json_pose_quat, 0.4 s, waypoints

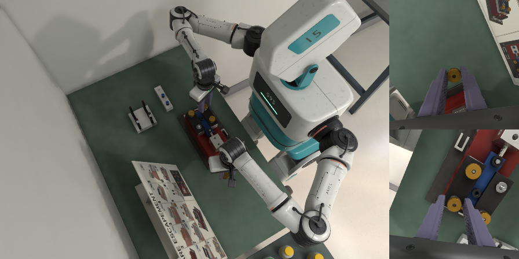R 296 -191 951, 0 0 -100, 94 35 0, 34. L 379 116 978, 0 0 -100, 94 -34 0, 25. Base. Camera 632 372 2118, -19 -38 -91, -88 48 -1
{"right": {"position": [0.296, -0.191, 0.951], "rotation": [0.002, -0.570, -0.822, 0.000], "gripper": 0.034}, "left": {"position": [0.379, 0.116, 0.978], "rotation": [0.000, -0.819, -0.574, -0.003], "gripper": 0.025}, "base": [0.000, 0.000, 0.000]}

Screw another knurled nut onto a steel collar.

{"right": {"rotation": [-0.001, -0.195, -0.981, -0.002]}, "left": {"position": [0.380, 0.116, 0.978], "gripper": 0.000}}
